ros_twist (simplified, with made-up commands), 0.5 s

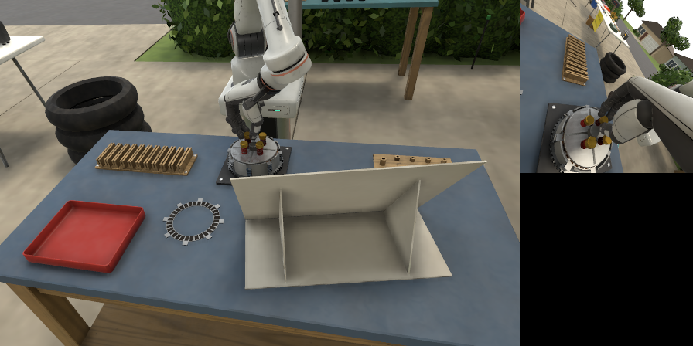R 509 87 102, -13 -2 -99, -52 -85 8, 8, tips 15 52 175, 34 79 176, 9 83 177, -15 61 79, -31 60 72. Base. Camera 1304 316 636, -75 -19 -64, -19 98 -7

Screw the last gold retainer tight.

twist: {linear: {x: 0.000, y: -0.002, z: 0.001}, angular: {x: -0.01, y: 0.00, z: -0.54}}
gripper: {position: 0.000}
thumb: {thumb_x: 0.009, thumb_y: 0.003, thumb_z: -0.002}
index: {index_x: -0.001, index_y: 0.002, index_z: 0.002}
middle: {middle_x: 0.000, middle_y: -0.003, middle_z: -0.003}
ring: {ring_x: 0.000, ring_y: 0.000, ring_z: 0.000}
little: {little_x: 0.000, little_y: 0.000, little_z: 0.000}
cmd_vel: {linear: {x: 0.000, y: 0.000}, angular: {z: 0.000}}
